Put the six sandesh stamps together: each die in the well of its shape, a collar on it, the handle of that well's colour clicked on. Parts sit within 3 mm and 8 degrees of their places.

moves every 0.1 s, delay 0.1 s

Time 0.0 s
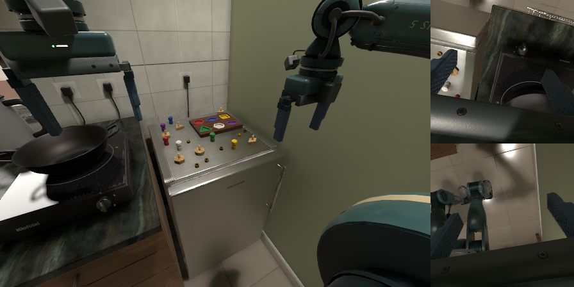C534 R547550333500600500590500544110e608507290 L449534311500600499410499457110e407491251 E474534

hold
R500497500 L500497500
R500490500e500491500 L500490500e500491500
R500483500e500483500 L500483500e500482500
R500482500e501480500 L500482500e499479500
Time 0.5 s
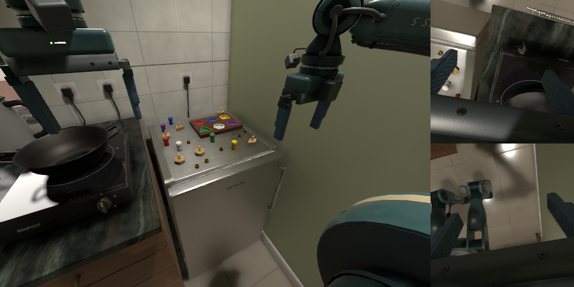C534 R547550333500600500590500544110e607508290 L449533311500600499410499457110e407492250 E474534

R500487500e500485500 L500487500e499485500
L500494500
hold
hold
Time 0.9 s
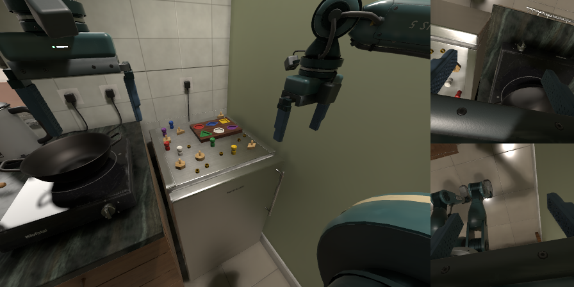C534 R547551333500600500590500544110e608507290 L449534311500600499410499457110e407491251 E474534

R500499500
hold
hold
L499500500500499499500
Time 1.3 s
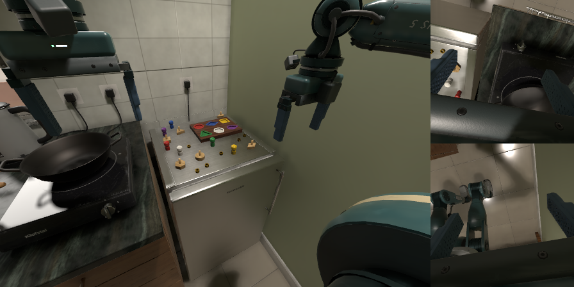C534 R547550333500600500590500544110e607507290 L449533311500600499410499457110e407491251 E474534

L498501501500498497500
L495502501501495495500e488507499
L492503501501492493500e482512497
L489504500501490490500e477516495
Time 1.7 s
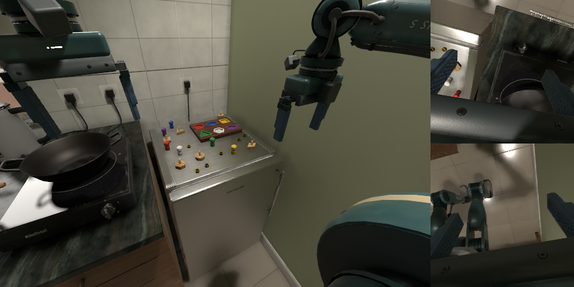C534 R547550333500600500590500544110e607507290 L448534311505600500412504452110e404493250 E474534

L486506500501488487500e472521493
L482506501501485485500e469525490
L478507500500481484500e467529487
L475507499500478483500e466532483
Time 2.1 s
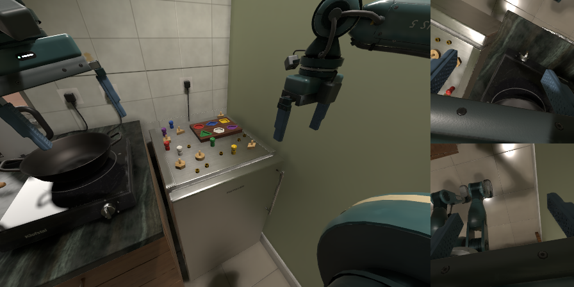C534 R547550333500600500590500544110e607507290 L441536311523597504426521436110e393501247 E474534

L471508498499476482500e465536478
L466509497499474481500e466539473
L461511495498472480500e468541466
L457512491497470480500e472540461
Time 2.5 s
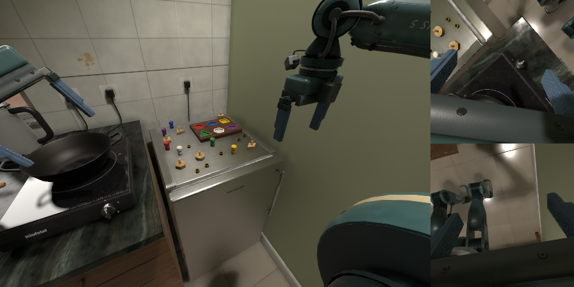C534 R547550333500600500590500544110e607507290 L428540310545588516461535415110e379516238 E474534

L455512488496468481500e477538456
L453513485495467482500e482536452
L451514481494466483500e487533448
L450514477494466484500e493526446
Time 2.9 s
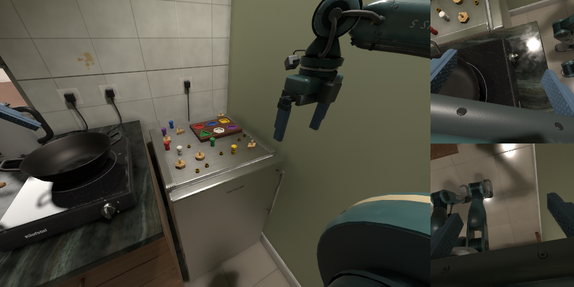C534 R547550333500600500590500544110e607507290 L409546305555575536515533407110e368532220 E474534

L452513474494467485500e498521446
L454512472494468487500e503515447
L457510470494469489500e506509449
L461508469495471491500e509504452
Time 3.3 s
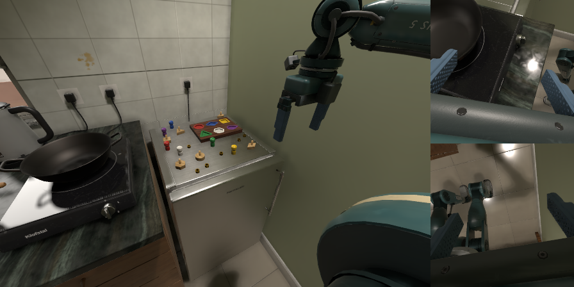C534 R547550333500600500590500544110e608507290 L389551294548568555562518424110e367541197 E474534

L465506469495474493500e512500456
L470505471495476494500
L475503473496479495500
Re500500500 L479501476496482496500e513493472
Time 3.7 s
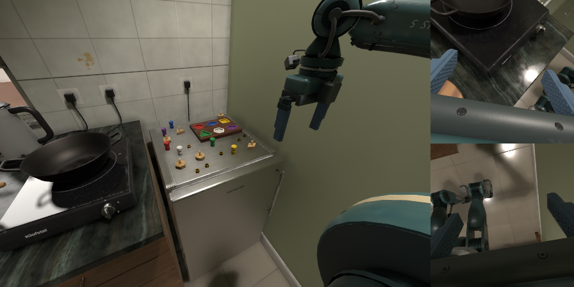C534 R547550333500600500590500544110e607507290 L375553281532569566588505452110e372542178 E474534

L483500480497485498500e512490478
L488500485497488499500e510491483
L492499489499492499500
L495500493499495499500
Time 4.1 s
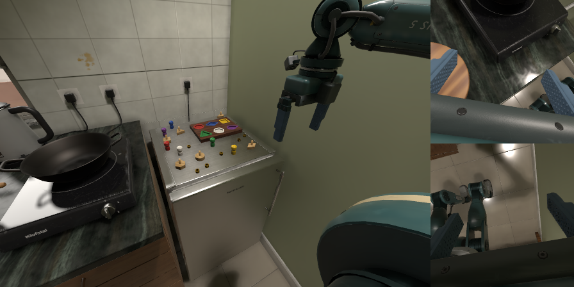C534 R547551333500600500590500544110e607507290 L368553274520570568596501471110e377539168 E474534

L497500497
L499500499
hold
hold
hold
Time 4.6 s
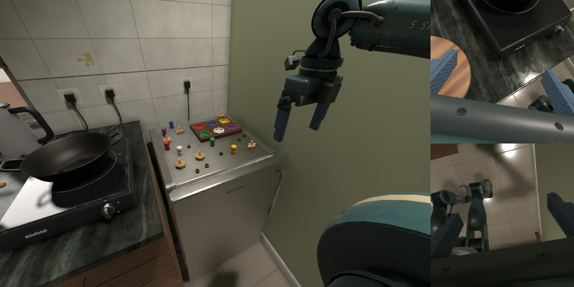C534 R547551333500600500590500544110e607507290 L367553272519571568597500474110e379538166 E474534

R499495500501501501500
R494480499504503504500
R488456497508506509500
R482431490512508514500
R479411477515509519500
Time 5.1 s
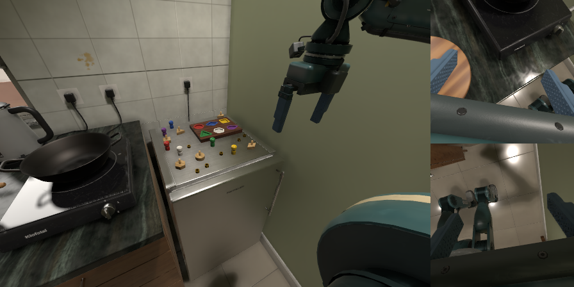C534 R544542332494600506592503539110e607505287 L367553272519571568597500474110e379538166 E474534

R478400460516508523500
R480400443516506525500
R484410431514502524500
R489428428512499520500
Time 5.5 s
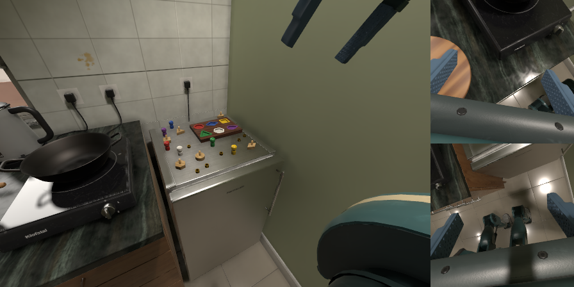C534 R537507321470592527592521532110e608498274 L367553272519571568597500474110e379538166 E474534

R493449438509498515500e500496467
R496471459505498509500
R499488481502499504500
R500497496
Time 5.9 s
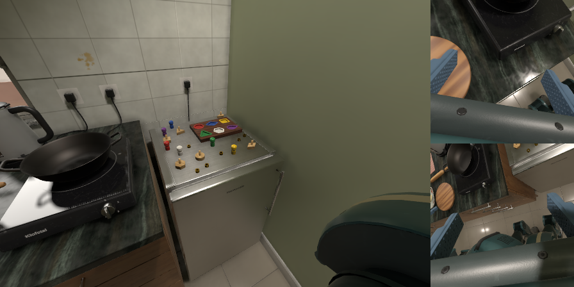C534 R532478293447575540584539537110e608495261 L367553272519571568596500474110e378538167 E474534

hold
hold
hold
B501498495
B502493485
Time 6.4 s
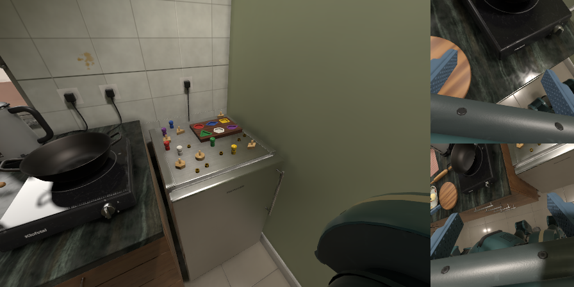C534 R532477291446574541584540538110e608495260 L367553272519571568597500474110e379538166 E474534

B504486473
B506480461
B507475450
B508470441
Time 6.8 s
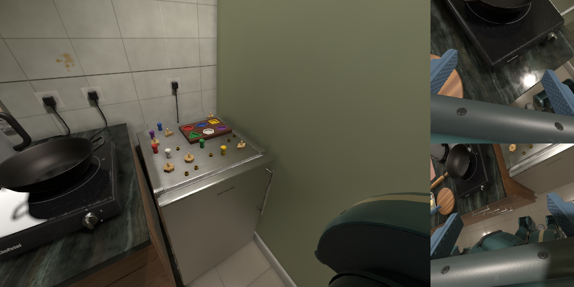C534 R532477292447574541584540538110e608495260 L367553272519570568596500474110e379538167 E474534

B509467434
B509464429
B509463427
B509463426
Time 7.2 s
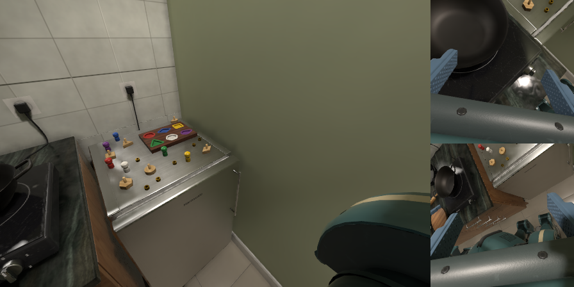C534 R532477292446574540584540537110e608495260 L367553272519571568596500474110e379538166 E474534

B509464428
B509466432
B508469438
B507473446
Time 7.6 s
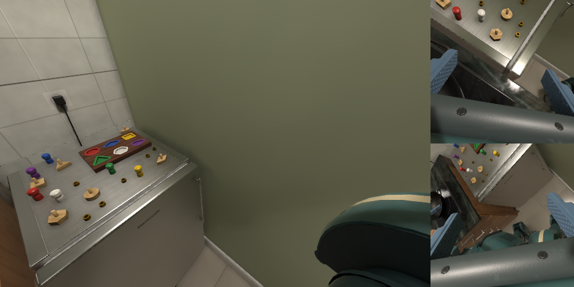C534 R532477292446574540584540538110e608495260 L367553272519571568596500474110e378538166 E474534

B506478455
B505483466
B503489479
B502496490
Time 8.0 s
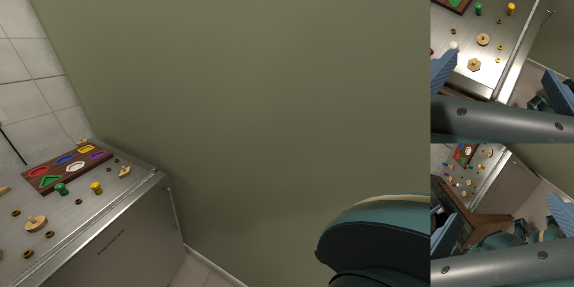C534 R532477292446574540584540538110e608495259 L367553272518571568597500474110e378538168 E474534

B506502490
B515506478
B526509462
B536511447
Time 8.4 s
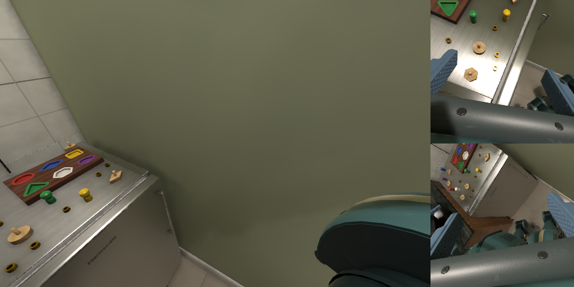C534 R532477291446574541584540538110e608495261 L367553272518570569597500474110e378538167 E474534

B544513436
B548514430
B548514428
B546514431
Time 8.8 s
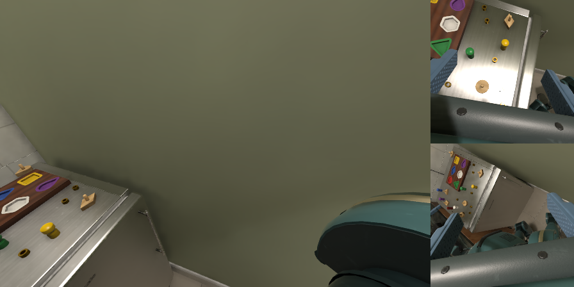C534 R532477292446574541584540538110e608495260 L367553272519571568596500474110e379538167 E474534

B541513438
B534510450
B524507464
B513504480
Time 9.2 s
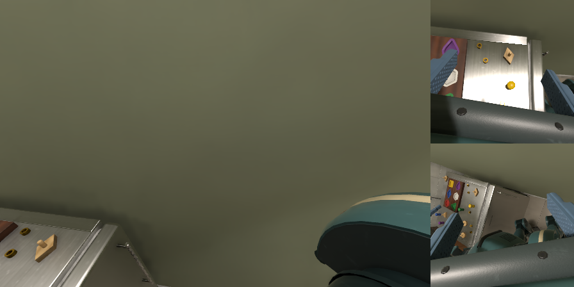C534 R532477292446574540584540538110e608495259 L368553272519571568596500474110e377538170 E474534

hold
hold
hold
hold
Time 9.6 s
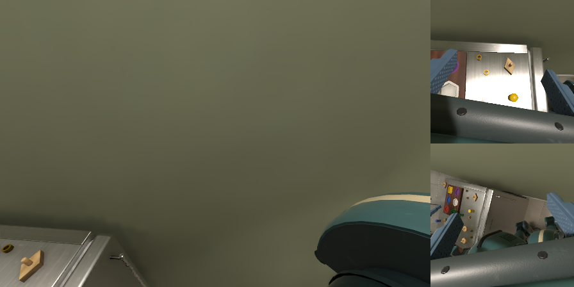C534 R532477292446574541584540538110e608495260 L367553272519571568597500474110e378538167 E474534

hold
hold
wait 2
E502500
E514501
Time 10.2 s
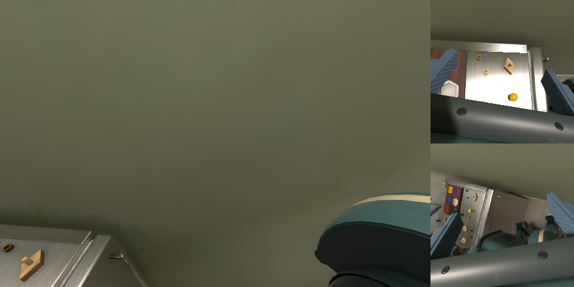C534 R532477292446574540584540538110e608495260 L367553272519571568597500474110e378538166 E474534

E538502
E569503
E601505
E628506
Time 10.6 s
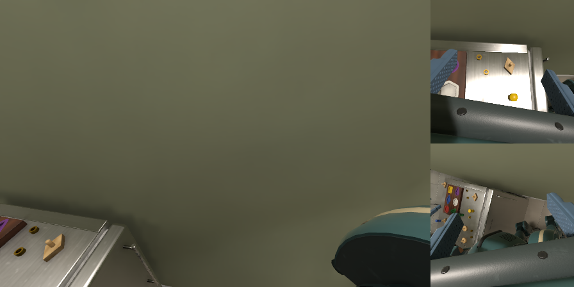C534 R540477287452574547588540527110e611495246 L374553288527571566592500462110e372538182 E481534

E648507
E660508
E662508
E655508
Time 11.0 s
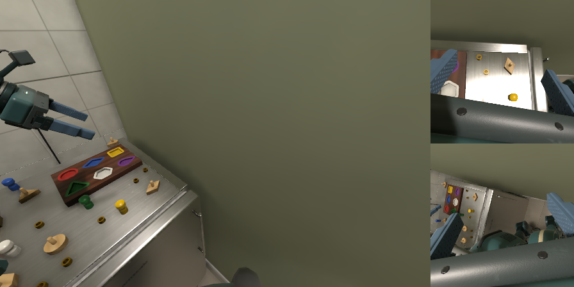C536 R565477254485574566588540474110e602495181 L427552346558571540556500417110e367538259 E514536

E639507
E616506
E585504
E551502
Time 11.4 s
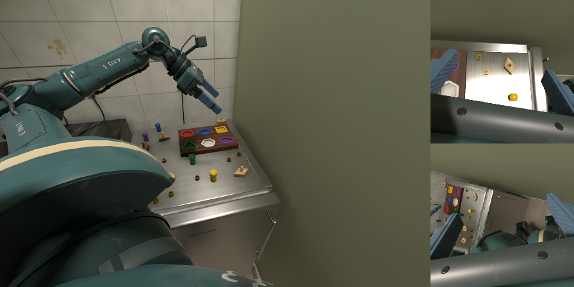C538 R568476211526574562557540428110e556494130 L509552366571571499498500400110e409537329 E550538

hold
hold
hold
hold
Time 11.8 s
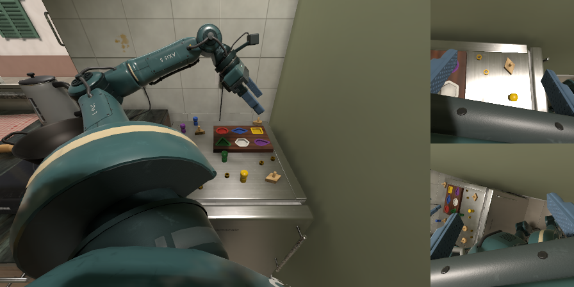C538 R564476199537574556543540419110e538494121 L533551362570571486481500402110e428537343 E560538

hold
hold
L502506510500496500460
L505513521500491499460
L508521533500485499460
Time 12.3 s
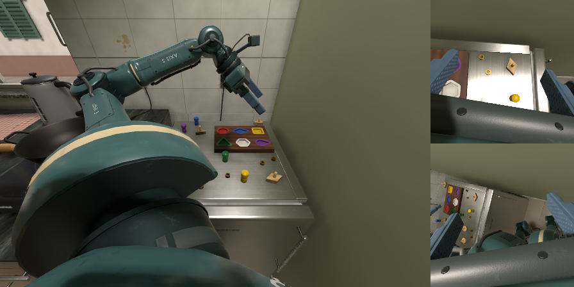C538 R564476199537574556543540419110e537494121 L534553364570570489484500401103e429537343 E560538

L510527541500481499460
L511529545500480498460
L511530546500479498460
L511530546500479498460
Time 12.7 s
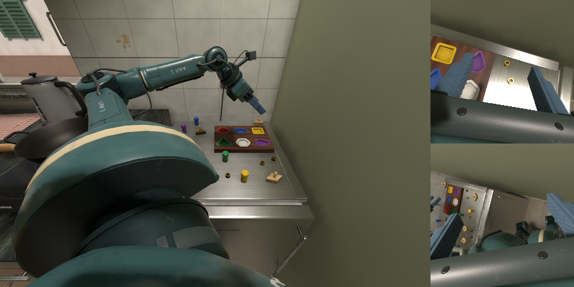C538 R564476199537574556543540419110e537494121 L538564381572569508511500401067e431537345 E560538

L511530545501479499500
L511530545501479499500
L511530545501479498500
L511530545501479498500
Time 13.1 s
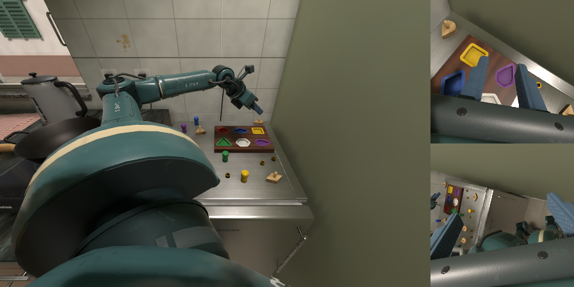C538 R564476199537574556543540419110e537494121 L543577400568568529540500408032e437541349 E560538

L511530544501479499500
L512530544501479499500
L512531543501479499500
L512530539501480499500
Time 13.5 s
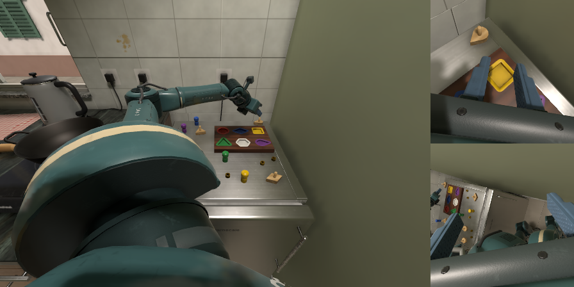C538 R564476199537574556543540419110e537494121 L547589419557566549565500424032e449548354 E560538

L512527534501482499500
L510520526501486499500
L507513517501490499500e522507502
L503506508
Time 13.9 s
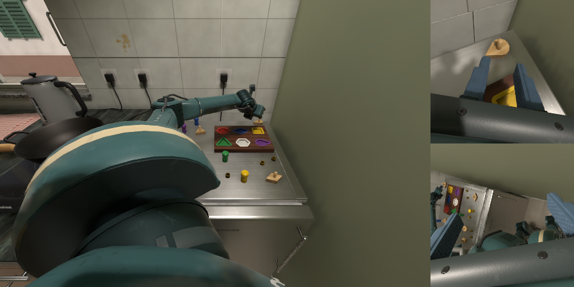C538 R564476199537574556543540419110e537494121 L552600431546565561580499440032e463557356 E560538

L501502503501498500500
hold
hold
L504505505
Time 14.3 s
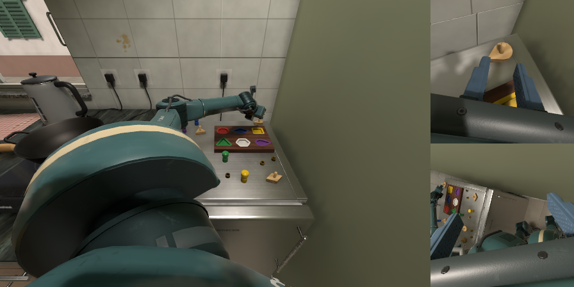C538 R564476199537574556543540419110e537494121 L552601433544564563582500443032e466557356 E560538

L508510511
L513516517
L515520521
L515520520
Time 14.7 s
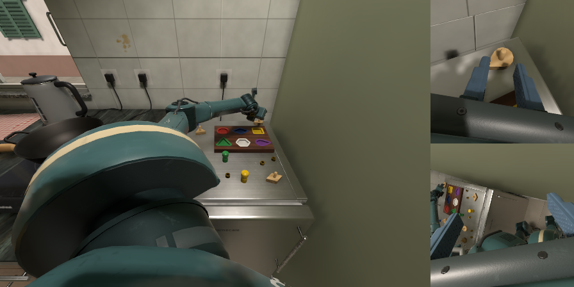C538 R564476199537574556543540419110e537494121 L556606438544564563582500443032e473559356 E560538

L512516517
L508511512
L505507508
L502503504
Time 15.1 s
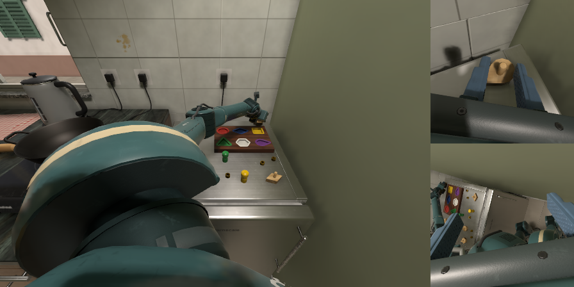C538 R564476199537574556543540419110e537494121 L561612444544564563582500443032e487563354 E560538

hold
L500500500
hold
L500501500500500500468
hold
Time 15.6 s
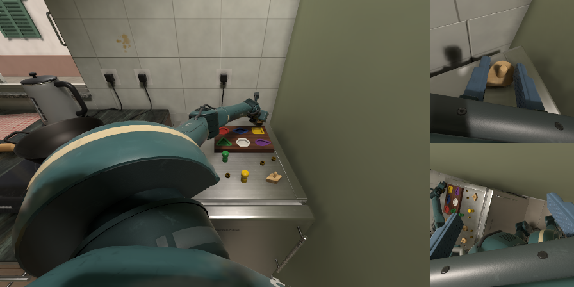C538 R564476199537574556543540419110e537494121 L561612445544564563582500443031e490563354 E560538

hold
hold
hold
hold
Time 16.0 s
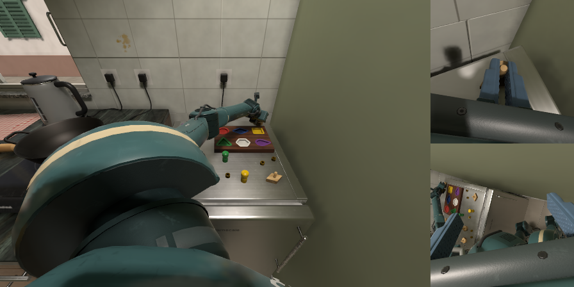C538 R564476199537574556543540419110e537494121 L561613445544564563582500443009e490563354 E560538

L499498500
L495488498500497500500
L489477495500493500500
L476472489499486500500
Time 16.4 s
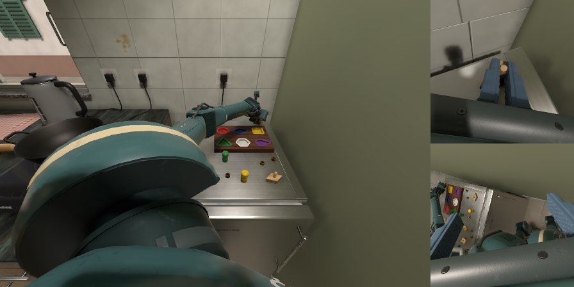C538 R564476199537574556543540419110e537494121 L560609445542564564584500445009e488562354 E560538

L464472483499480500500
L454476478500476500500
L449481475500475500500
L447486473500474500500
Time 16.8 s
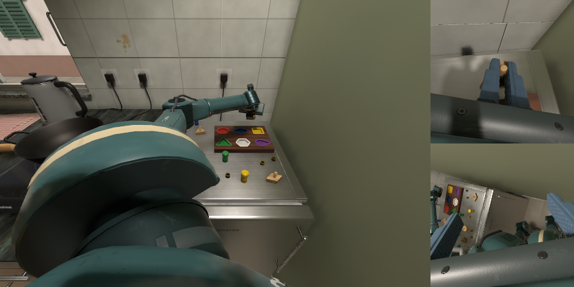C538 R564476199537574556543540419110e537494121 L544598437522564574596500472009e471557357 E560538

L446490472499474500500
L445494471499474500500
L444497471499474501500
L444501470499473501500
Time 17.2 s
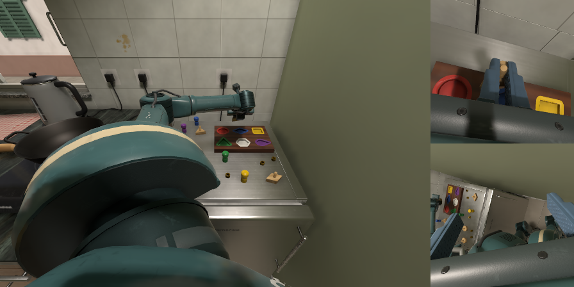C538 R564476199537574556543540419110e537494121 L524594427498564577600499503009e456553356 E560538

L445504470499473500500
L445508469499474500500
L446512469499474500500
L449519470499474501500
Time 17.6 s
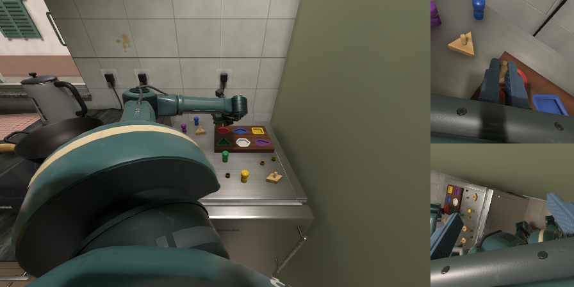C538 R564476199537574556543540419110e537494121 L498596413467564569590499544009e447549353 E560538

L453524472499475501500
L463528478499478500500
L474530484499481500500
L486526491499488500500
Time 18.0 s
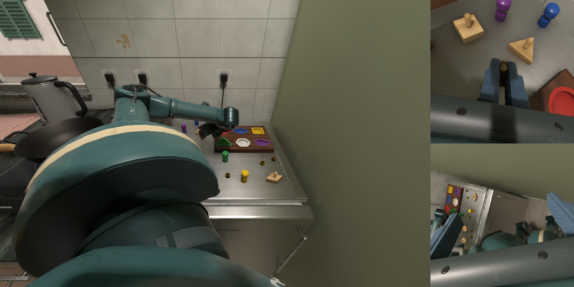C538 R564476199537574556543540419110e537494121 L481606402446564555570499571009e442547351 E560538

L494520496
L498510499
L500504499500500500500
hold
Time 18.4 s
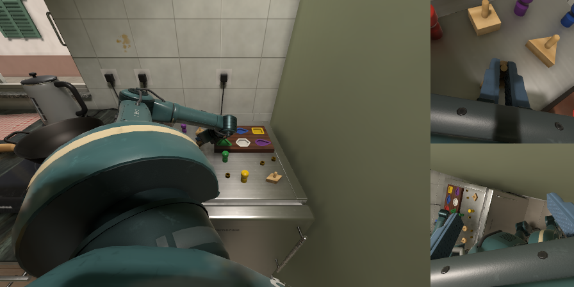C538 R564476199537574556543540419110e537494121 L478612401442564550565500576009e444549352 E560538

L500502500
L500500500500500500500
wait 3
L500500501500500500523
L500501500
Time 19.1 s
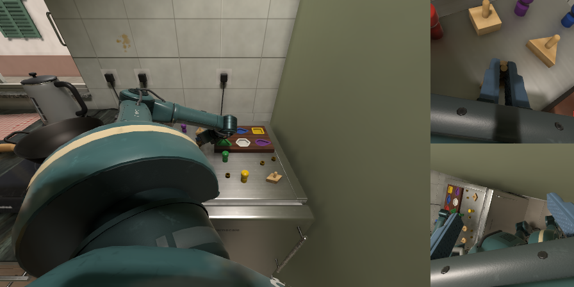C538 R564476199537574556543540419110e537494121 L478612400441564550565500576009e444549352 E560538

hold
hold
hold
hold
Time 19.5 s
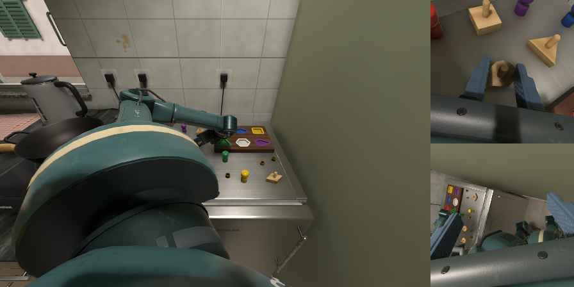C538 R564476199537574556543540419110e537494121 L478612400441563550565500576032e444549352 E560538

L500500500
L500495500499502499500
L499488501498504499500
L499486502497510497500
L502491502494519494500
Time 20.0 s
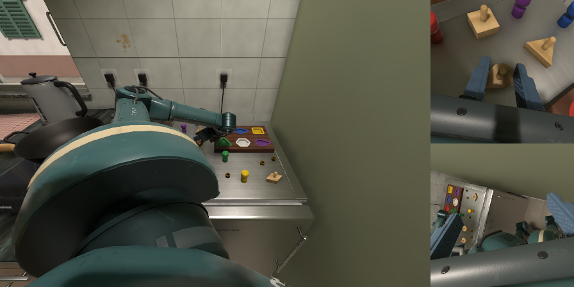C538 R564476199537574556543540419110e537494121 L478609401444565552568500573032e442547351 E560538

L503495502492526493500
L503496501491528494500
L503495500490528495500
L503495500490528496500
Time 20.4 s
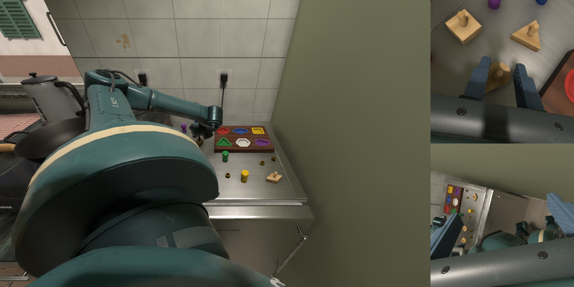C538 R564476199537574556543540419110e537494121 L479607401467574558587500548032e432536346 E560538

L503496500489528497500
L502496499489528497500
L501495498489528498500
L501495498489528500500e491489488
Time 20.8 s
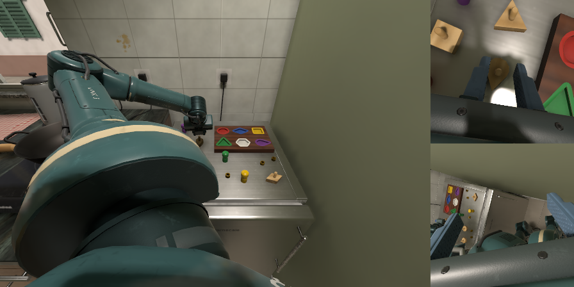C538 R564476199537574556543540419110e537494121 L480605401497585552600500505032e425525338 E560538

L501496498489528502500e493495492
L500496498489528503500
L499496497489529504500
L498496496490529505500
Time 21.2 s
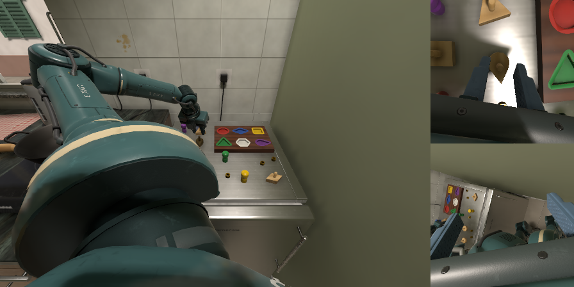C538 R564476199537574556543540419110e537494121 L480603400513593535594500465032e422522334 E560538

L498497496491528505500
L497498497491526506500
L497500498493523506500
L498502499495518505500
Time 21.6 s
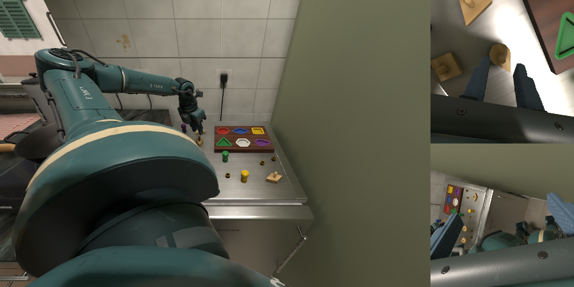C538 R564476199537574556543540419110e537494121 L479602398515597516574500432032e422524336 E560538

L500502499497511503500
hold
L500501500500501501500
hold
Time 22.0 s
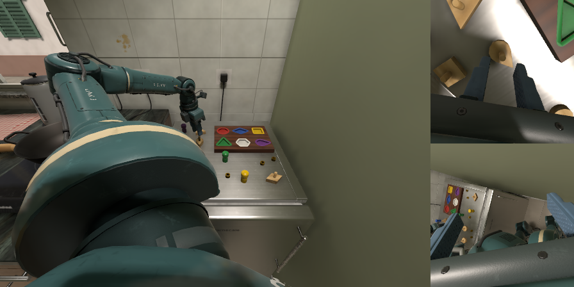C538 R564476199537574556543540419110e537494121 L479603398514598511564500423032e424526338 E560538

hold
L500504500
L501511501
L502518501
